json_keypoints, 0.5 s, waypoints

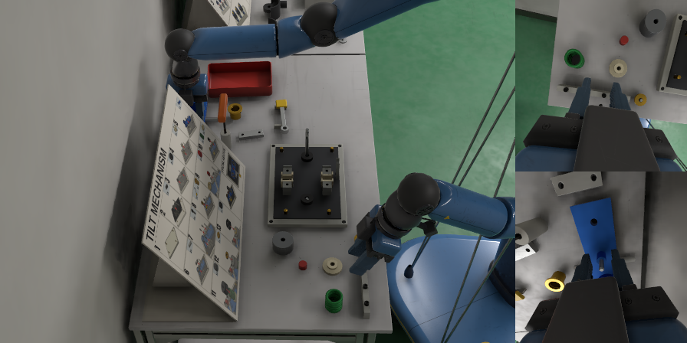R 674 -449 39, 0 0 -100, 90 -43 0, 34. L 524 128 81, 39 -18 -90, -42 -91 0, 35. Base. Camera 999 860 1286, -24 -63 -74, -92 39 -4
{"right": {"points": [674.4, -448.5, 159.0, 649.6, -437.1, 39.1, 698.4, -460.2, 39.0]}, "left": {"points": [477.6, 150.0, 189.5, 512.5, 103.4, 81.1, 535.6, 152.9, 81.0]}, "base": [0.0, 0.0, 0.000]}

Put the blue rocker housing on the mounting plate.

{"right": {"points": [674.6, -448.5, 148.1, 662.0, -442.9, 28.2, 686.4, -454.5, 28.1]}, "left": {"points": [477.6, 149.9, 189.6, 512.4, 103.4, 81.1, 535.5, 152.9, 81.0]}, "base": [0.0, -0.1, 0.000]}
